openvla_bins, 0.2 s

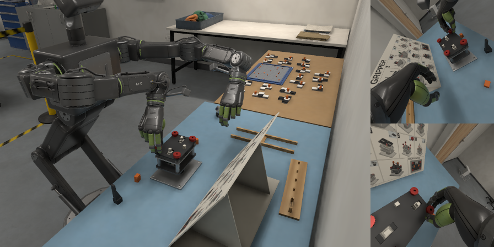R -93 78 953, 2 87 49, -17 49 -86, 20, tips 16 29 125, 24 64 126, 7 65 126, -10 43 56, -22 42 51. L 155 -13 1046, 2 87 49, 40 -46 79, 29, tips 15 -25 124, 23 -69 125, 7 -70 126, -10 -40 66, -22 -39 60. Base. Camera 673, -2 -87 -50

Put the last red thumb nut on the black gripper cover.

128 128 128 128 128 128 77 128 124 128 128 131 128 128 132 128 128 128 129 128 128 128 128 128 128 128 128 128 77 128 128 128 128 128 128 128 128 128 128 128 128 128 128 128 128 128 128
